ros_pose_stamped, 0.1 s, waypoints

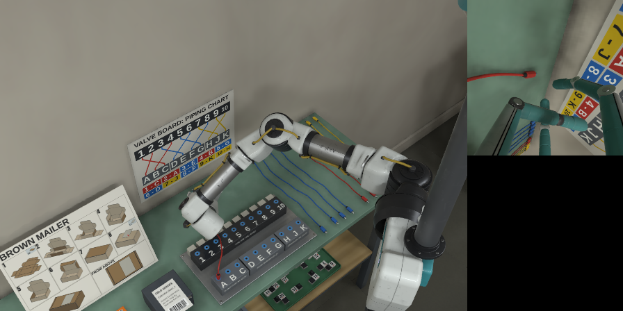R 660 -326 55, 36 -75 -55, 24 -50 83, 50, tips 0 53 154, 17 10 199, -18 10 200. Base. Camera 153 752 1565, 23 -63 -74, -95 -32 -2
pose: {position: {x: 0.6602, y: -0.3261, z: 0.0547}, orientation: {x: 0.858, y: 0.198, z: 0.105, w: 0.462}}
gripper: {position: 0.0496}
thumb: {thumb_x: 0.0000, thumb_y: 0.0534, thumb_z: 0.1544}
index: {index_x: 0.0174, index_y: 0.0098, index_z: 0.1993}
middle: {middle_x: -0.0176, middle_y: 0.0097, middle_z: 0.1997}
base: {forward: 0.0000, left: 0.0000, turn_left: 0.000}

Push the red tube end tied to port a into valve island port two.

pose: {position: {x: 0.6624, y: -0.3307, z: 0.0346}, orientation: {x: 0.856, y: 0.201, z: 0.109, w: 0.464}}
gripper: {position: 0.0502}
thumb: {thumb_x: 0.0000, thumb_y: 0.0542, thumb_z: 0.1537}
index: {index_x: 0.0181, index_y: 0.0100, index_z: 0.1992}
middle: {middle_x: -0.0176, middle_y: 0.0097, middle_z: 0.1998}
base: {forward: 0.0002, left: -0.0005, turn_left: 0.000}
